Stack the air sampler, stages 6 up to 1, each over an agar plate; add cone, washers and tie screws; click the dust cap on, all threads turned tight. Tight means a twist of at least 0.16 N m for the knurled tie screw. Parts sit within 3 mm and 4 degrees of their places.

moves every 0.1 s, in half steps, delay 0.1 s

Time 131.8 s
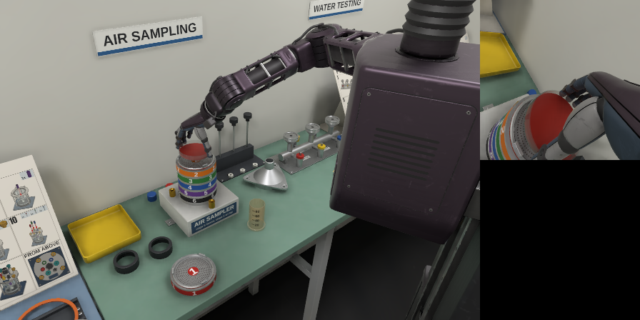C533 R472624456499600501411498546080t513490603i517586605m504586605r490584602l477578591e553559470

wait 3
R502512496504500499500e493502498
R502524496507500496500e486506496
R500530497507500496500e485510495
R500524497
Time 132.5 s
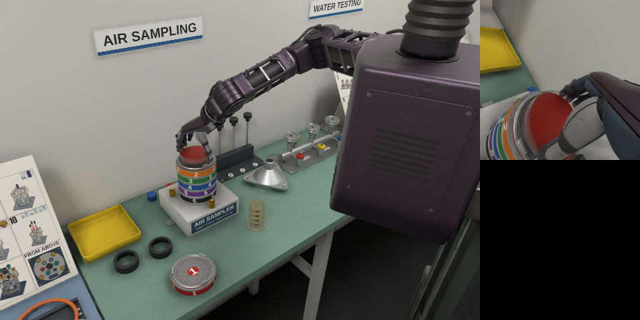C533 R472627456500600504411498546080t513490603i517586605m504586605r490584602l477578591e552560469

R500516497
hold
hold
Rt499510503i500496501m501493501
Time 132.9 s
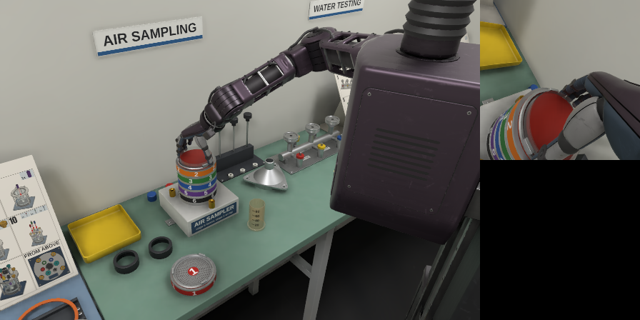C533 R472629456500600505411498546080t512490603i517586605m504586605r490584602l477578591e551561469

R500502497t500503501i500499500m500498500
Rt500499500i500501500m500501500r500501500l500501500
R500498497t500498499i500502500m500503500r500503500l500503499
R502488499t500497499i500504500m500505500r500506500l500504498
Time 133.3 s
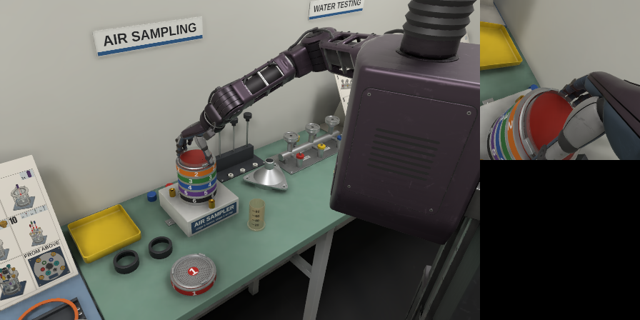C533 R472630455500600505411498546080t512488603i517587605m503587605r490584602l476579590e551561469

R502476499t500491495i500510495m500511496r500511497l500513492
R500466497t500494497i500508496m500508497
R500466497t500497498i500507496m500504498r500506497
R500476497
